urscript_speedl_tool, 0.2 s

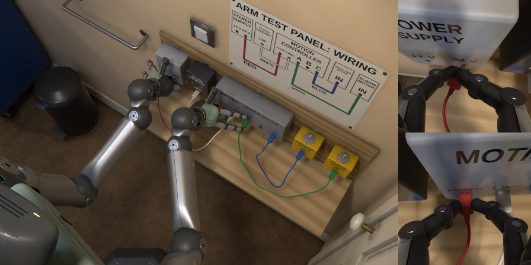R 4 1258 666, 42 73 54, 82 -5 -57, 9, tips 0 -12 144, 23 102 130, 0 15 147, -23 102 130. L -151 1257 778, 32 73 60, 85 6 -53, 0, tips 0 0 138, 23 -103 128, 0 -15 147, -23 -103 128. Base. Camera 1395, -4 91 42, 100 5 0

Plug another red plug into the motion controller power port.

speedl(in_tool([0.000, 0.000, 0.002, 0.00, 0.00, 0.00]), a=5) # right
rq_move(255) # right
set_thumb([0.000, 0.000, 0.000]) # right
set_index([0.000, 0.000, 0.000]) # right
set_middle([0.000, 0.000, 0.000]) # right
set_ring([0.000, 0.000, 0.000]) # right
speedl(in_tool([-0.020, -0.002, -0.017, 0.00, 0.00, 0.00]), a=5) # left
rq_move(255) # left
set_thumb([0.000, 0.000, 0.000]) # left
set_index([0.000, 0.000, 0.000]) # left
set_middle([0.000, 0.000, 0.000]) # left
set_ring([0.000, 0.000, 0.000]) # left
set_base([0.001, 0.000, 0.00])
